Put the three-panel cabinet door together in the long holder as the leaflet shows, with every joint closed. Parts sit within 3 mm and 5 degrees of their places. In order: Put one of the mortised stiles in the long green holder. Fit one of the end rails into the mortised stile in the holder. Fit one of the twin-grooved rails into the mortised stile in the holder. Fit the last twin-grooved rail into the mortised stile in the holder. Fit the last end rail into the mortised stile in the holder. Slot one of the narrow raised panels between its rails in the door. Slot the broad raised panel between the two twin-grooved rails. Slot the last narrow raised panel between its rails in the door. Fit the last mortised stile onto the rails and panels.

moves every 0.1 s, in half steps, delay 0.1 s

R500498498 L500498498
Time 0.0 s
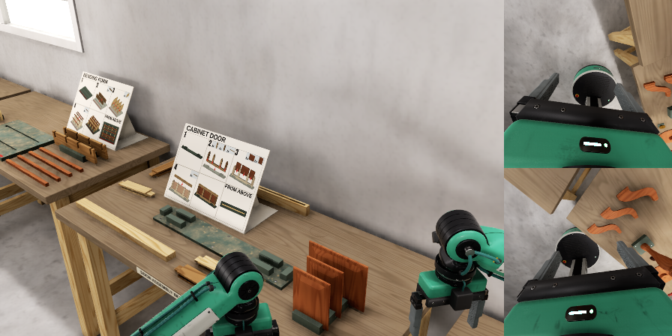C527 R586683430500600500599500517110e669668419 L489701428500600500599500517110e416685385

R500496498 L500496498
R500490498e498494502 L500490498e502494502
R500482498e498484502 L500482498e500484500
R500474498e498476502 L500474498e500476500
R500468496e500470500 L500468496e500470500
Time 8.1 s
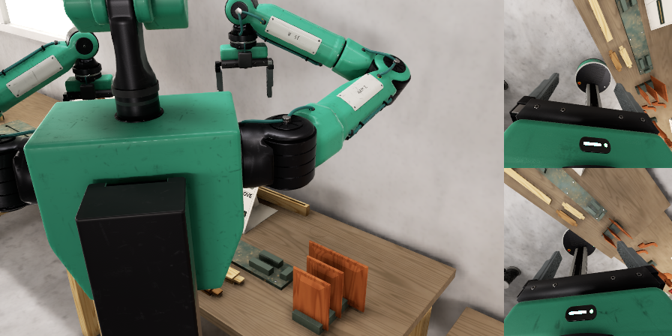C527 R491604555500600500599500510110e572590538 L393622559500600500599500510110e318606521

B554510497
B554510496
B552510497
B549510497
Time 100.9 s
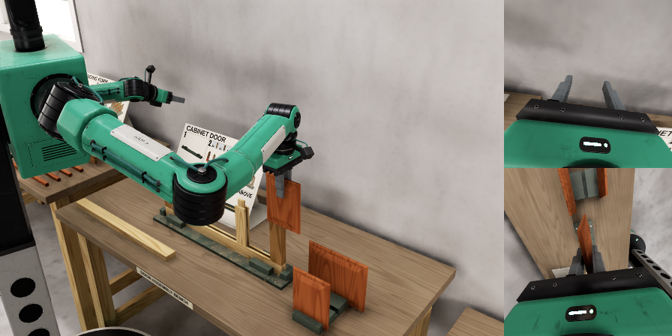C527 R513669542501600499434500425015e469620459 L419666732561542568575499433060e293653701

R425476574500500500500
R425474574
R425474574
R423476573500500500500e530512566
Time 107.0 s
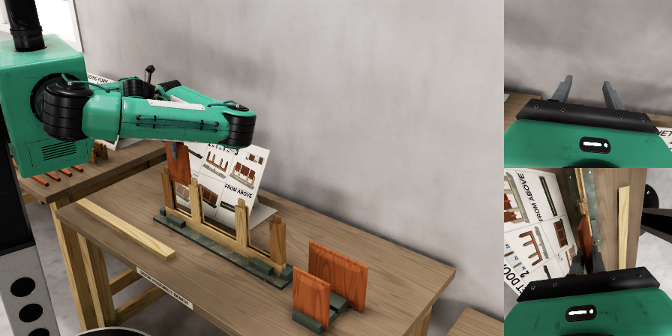C527 R433681623501600499433500425015e484624545 L419666732561542567574499433060e293653701

R498570496
R498576498
R498576498
R498570498
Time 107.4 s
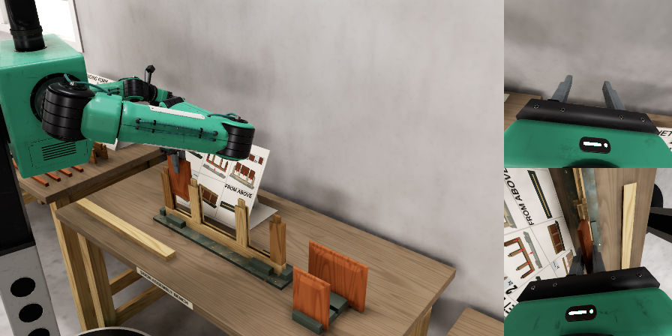C527 R433696623500600500433500425015e481633544 L419667732561542567575499433060e293652701

R498562498
R498544496
R498526496
R498520496
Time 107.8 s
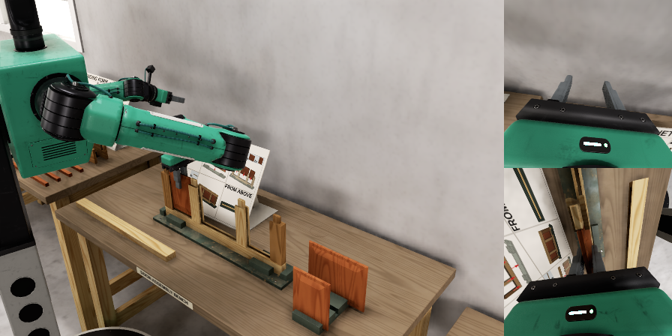C527 R433708623500600500434500425015e479637544 L419667732561542567575499433060e293653701

R498516496
R498508496
hold
hold
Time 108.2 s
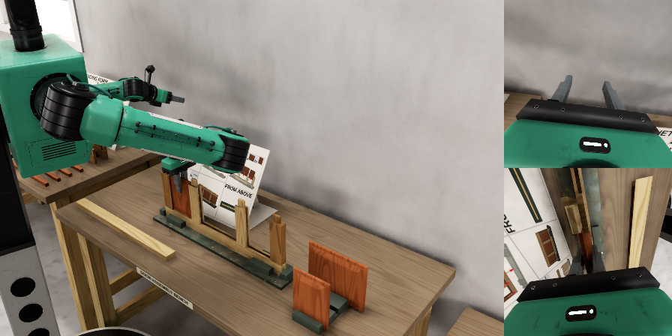C527 R433711623500600500434500425015e479639544 L419666732561542567574499433060e293653701

R500498498500500500500
hold
hold
hold
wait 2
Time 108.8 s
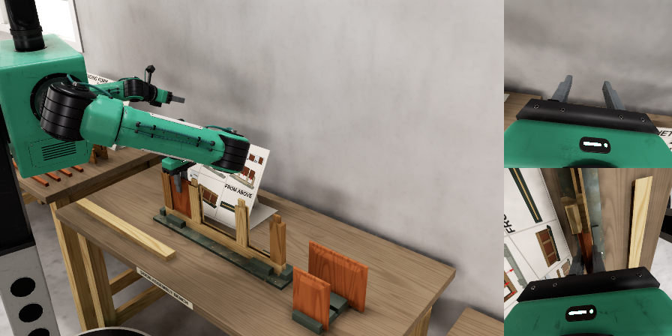C527 R433711623500600500434500425015e479639544 L419666732561542567574499433060e293653701

hold
hold
R498498498500500500521
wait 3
R500492496
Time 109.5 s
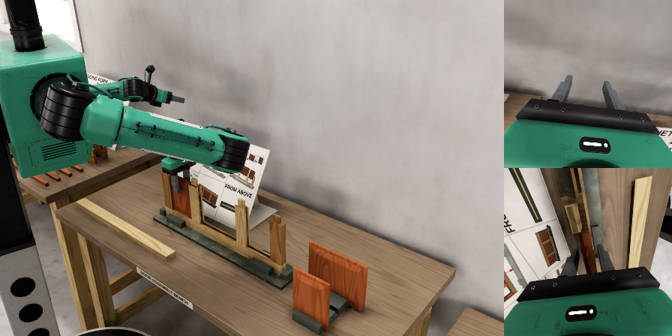C527 R433711623500600500434500425036e479639544 L419666732561542567574499433060e293653701

R500470496
R505446495
R516424488500500500505
R529414475
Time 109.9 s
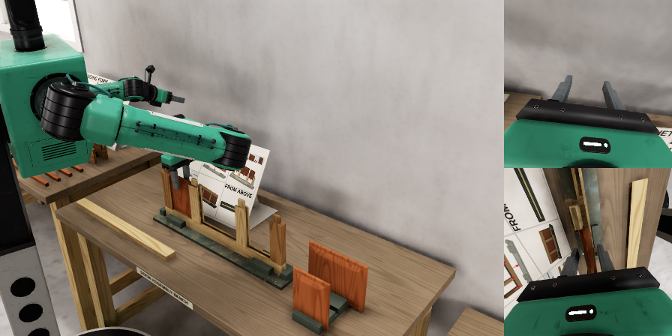C527 R434703622500600500434500425036e481633543 L419667732561542567574499433060e293653701

R545422459
R557438446500500500497
R568456438
R572470434
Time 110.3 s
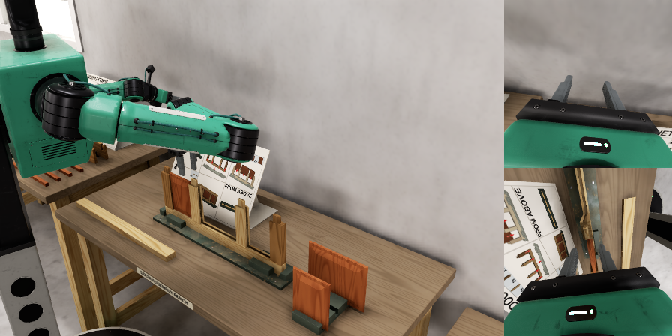C527 R442689615500600500434500425038e486626533 L419667732561542567574499433060e293653701

R575482430
R577490429
R579494429
R581496429
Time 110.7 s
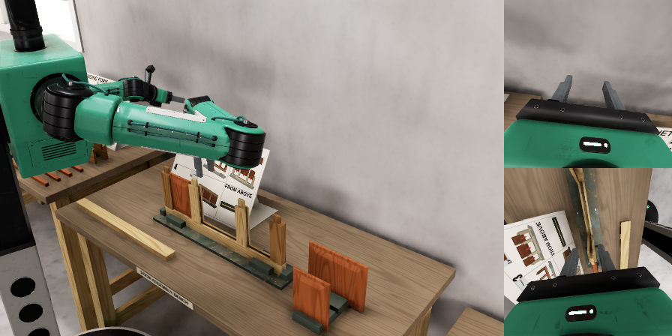C527 R458684600500600500434500425038e489620513 L419666732561542567574499433060e293652701

R581498431
R580500433
R580502435500500500500
R580502435
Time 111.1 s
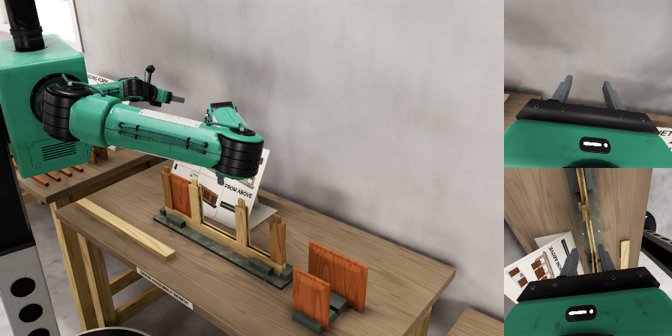C527 R476684586500600500434500425038e487616494 L419666732561542567574499433060e293652701

R580502433e485480442
R580498433
R581494431
R581492429
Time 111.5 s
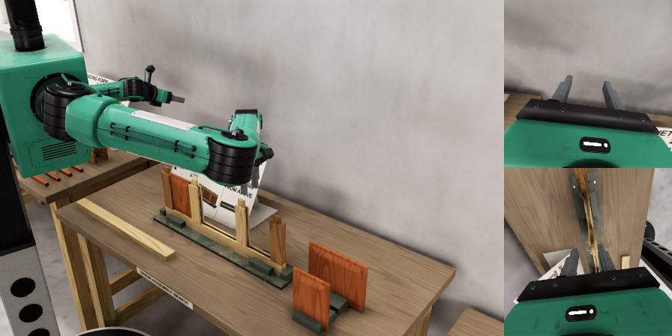C527 R496685570500600500434500425038e482612478 L419666732561542567574499433060e293652701

R581494431
R578498433
R578502435500500500500
R578502435
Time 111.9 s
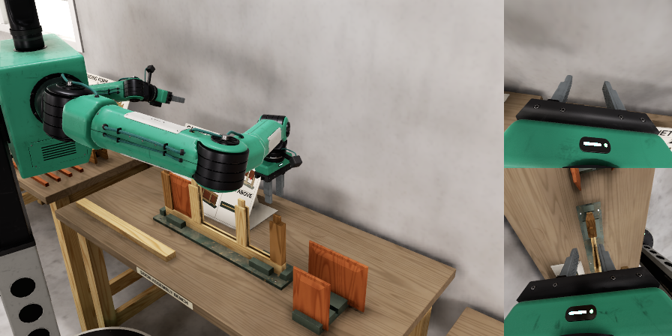C527 R512684557500600500434500425038e479610471 L419666732561542567574499433060e293652701

R578504433
R577508431
R575518432e500500500
R572528436e503504506
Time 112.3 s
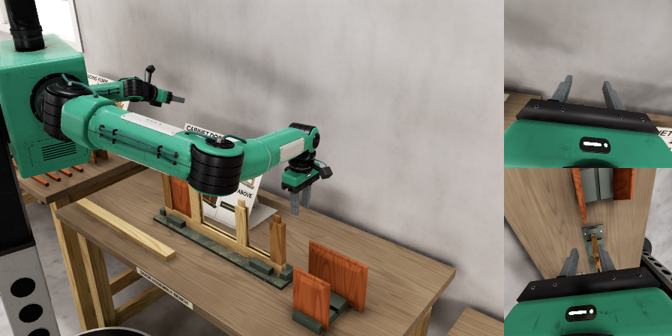C527 R529685542499600500434500425038e477610467 L419666732561542567574499433060e293652701

R563546447e506514515
R547560459
R525554479
R507540491
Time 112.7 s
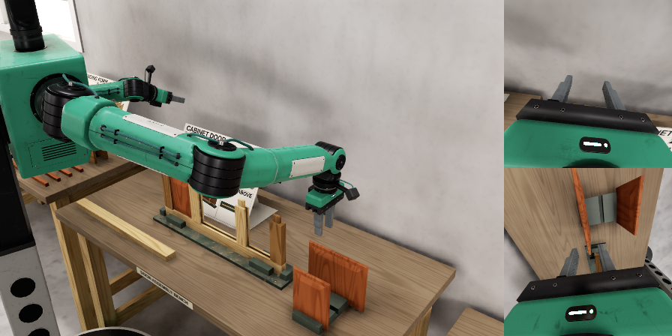C527 R543695531499600501434500425038e478613469 L419666732561542567574499433060e293652701

R498518498
R496504500
hold
R498498502
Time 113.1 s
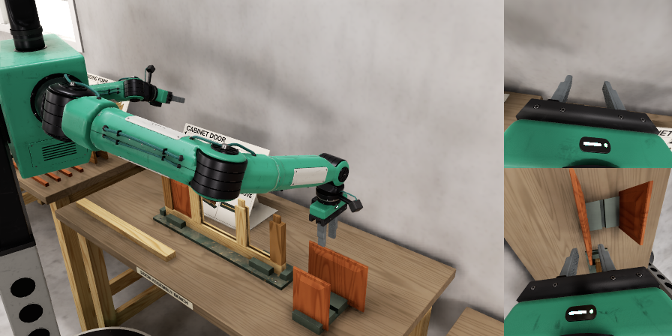C527 R544701529499600500433500425038e478615470 L419666732561542567574499433060e293652701

hold
hold
R498496502
R496496503
hold
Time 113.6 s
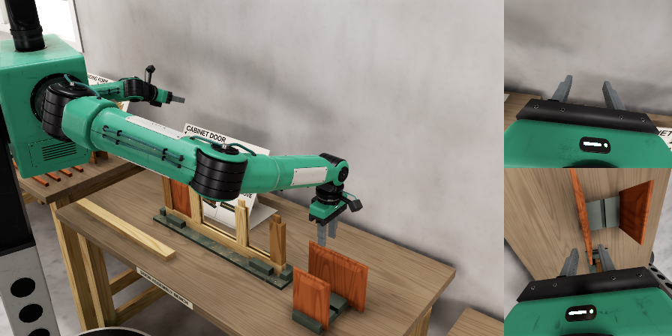C527 R544701530500600500434500425038e478615471 L419666732561542567574499433060e293652701

R498498500
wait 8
R498498498
hold
hold
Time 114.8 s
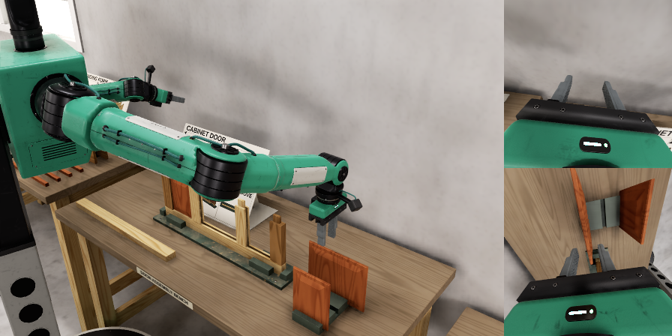C527 R544701530500600500434500425038e478615471 L419666732561542567574499433060e293652701

R498502500
R498520502
R498540502500502500500
R498548500
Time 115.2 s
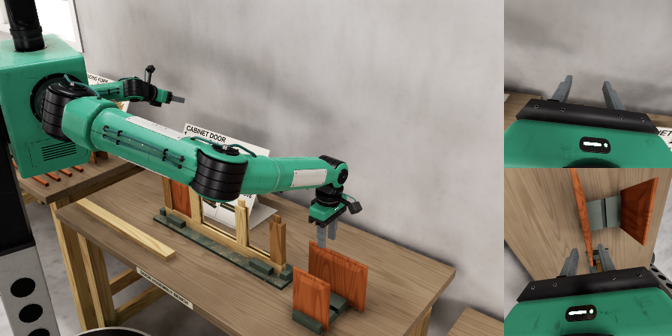C527 R544705530499600500433500426038e479617472 L419666732561542567574499433060e293652701

R496548500
R496546502
R496544500
R496536500
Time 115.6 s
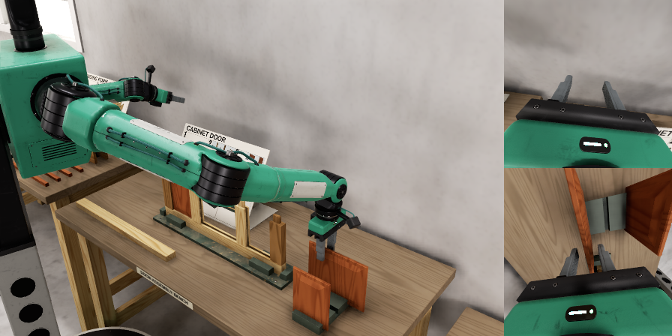C527 R544716530499600500433500426038e479622475 L419666732561542567574499433060e293652701

R498528500
R498514498
hold
hold
